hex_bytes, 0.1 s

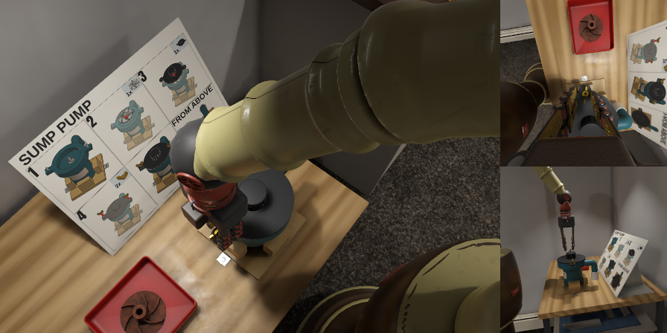R -55 733 236, 0 100 0, -70 0 71, 30. Camera 942, 0 90 44, 100 1 0

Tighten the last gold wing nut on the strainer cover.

7DF7A67FF800800800EFD
